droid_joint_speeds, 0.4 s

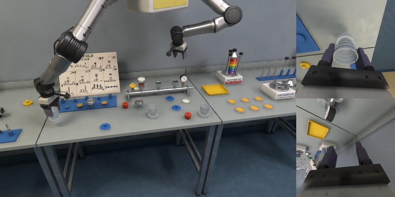R joints -57 23 -38 136 -42 -92 123, -10 -209 279, 9 -41 -91, 98 21 0, 53. L joints -17 49 -10 68 57 -52 22, 229 597 108, 0 0 -100, -58 82 0, 56. Torso joints 683. Base. Camera -786 846 732, 61 -59 -52, -70 -71 -1

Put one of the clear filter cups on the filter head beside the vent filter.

[0.00, 0.00, 0.00, 0.00, 0.00, 0.00, 0.00, 0.43, -0.44, 0.08, 0.11, 0.81, -0.33, -0.13, 0.69, 0.51, 0.000, 0.000, 0.000, 0.000]
